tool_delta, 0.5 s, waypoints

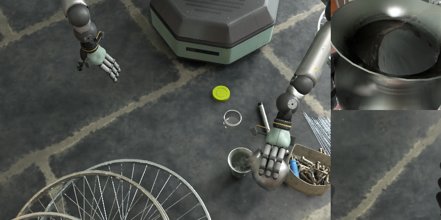R -332 1362 968, 0 100 0, 97 0 -25, 126, tips 0 -75 145, 23 74 147, 0 74 147, -23 74 147. L 274 1397 561, -27 51 -82, 27 86 44, 111, tips 0 68 144, 23 -54 147, 0 -61 147, -23 -57 147. Camera 1587, -5 86 50, 100 6 0

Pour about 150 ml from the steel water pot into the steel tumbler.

R500500500500500500500 L500499499501499501485t500466502i500515501m500514501r500516501
